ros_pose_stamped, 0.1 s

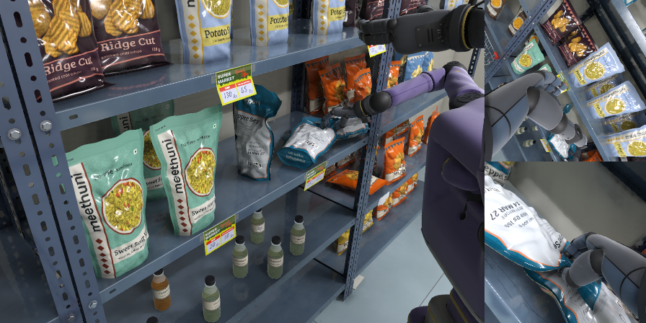R 404 -534 983, 33 -16 -93, 82 -45 37, 4, tips 18 37 102, 26 57 104, 7 57 104. L 472 92 1452, 4 -100 -2, -95 -5 31, 83, tips 17 11 104, 26 -92 107, 7 -92 107. Camera 732 795 1547, 0 -89 -46, -100 0 -1
right_pose: {position: {x: 0.4039, y: -0.5341, z: 0.9829}, orientation: {x: 0.845, y: 0.502, z: 0.100, w: 0.157}}
right_gripper: {position: 0.0039}
right_thumb: {thumb_x: 0.0184, thumb_y: 0.0374, thumb_z: 0.1015}
right_index: {index_x: 0.0263, index_y: 0.0570, index_z: 0.1043}
right_middle: {middle_x: 0.0072, middle_y: 0.0570, middle_z: 0.1043}
left_pose: {position: {x: 0.4722, y: 0.0920, z: 1.4522}, orientation: {x: 0.588, y: -0.407, z: 0.423, w: 0.557}}
left_gripper: {position: 0.0826}
left_thumb: {thumb_x: 0.0167, thumb_y: 0.0108, thumb_z: 0.1042}
left_index: {index_x: 0.0263, index_y: -0.0918, index_z: 0.1066}
left_middle: {middle_x: 0.0072, middle_y: -0.0918, middle_z: 0.1066}

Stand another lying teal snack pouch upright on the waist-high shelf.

right_pose: {position: {x: 0.4020, y: -0.5329, z: 0.9877}, orientation: {x: 0.842, y: 0.507, z: 0.096, w: 0.158}}
right_gripper: {position: 0.0000}
right_thumb: {thumb_x: 0.0194, thumb_y: 0.0508, thumb_z: 0.0956}
right_index: {index_x: 0.0263, index_y: 0.0438, index_z: 0.0994}
right_middle: {middle_x: 0.0072, middle_y: 0.0518, middle_z: 0.1034}
left_pose: {position: {x: 0.4725, y: 0.0921, z: 1.4520}, orientation: {x: 0.588, y: -0.407, z: 0.422, w: 0.557}}
